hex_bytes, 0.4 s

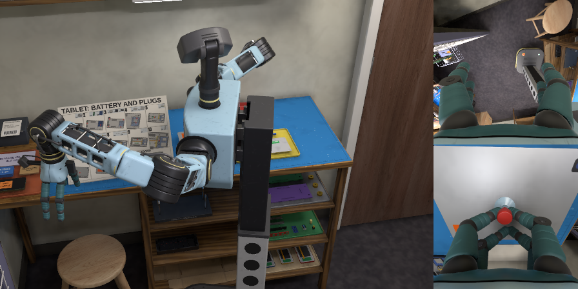R -74 1324 1843, 0 100 0, 23 0 -97, 5, tips 19 -12 130, 19 9 130, -19 10 128, -19 0 128. L -393 939 1056, 0 100 0, 10 0 99, 112, tips 19 66 131, 19 -66 131, -19 -66 131, -19 66 131. Base. Camera 2227, 0 59 81, 100 -1 0

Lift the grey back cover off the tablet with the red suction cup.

7FC8338088067F380DFFF800800800800800800800800800800800800800800800800800800000800800800800800800800800800800800800800800800
